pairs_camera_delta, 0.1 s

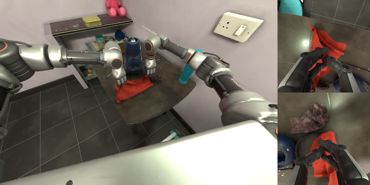R 76 -141 725, 0 60 80, 37 75 -55, 0, tips 0 -8 144, 23 -5 144, 0 9 149, -23 -3 144. L -125 -61 639, 0 60 80, -65 -61 45, 0, tips 0 7 144, 23 4 144, 0 -9 149, -23 6 144. Base. Head -12 53. Camera 596, 0 -60 -80

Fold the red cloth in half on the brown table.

R: position x=-21 y=-1 z=+22 rotation rx=+0.5 ry=+6.8 rz=+9.2 grip=+1 thumb thumb_x=+0 thumb_y=+11 thumb_z=-6 index index_x=+0 index_y=+0 index_z=+0 middle middle_x=+0 middle_y=-12 middle_z=-5 ring ring_x=+0 ring_y=+0 ring_z=+0 | L: position x=-21 y=-6 z=+33 rotation rx=+0.5 ry=-4.2 rz=-5.6 thumb thumb_x=+0 thumb_y=-11 thumb_z=-5 index index_x=+0 index_y=+0 index_z=+0 middle middle_x=+0 middle_y=+13 middle_z=-5 ring ring_x=+0 ring_y=+0 ring_z=+0 | base forward=+0 left=+0 turn_left=+0.0
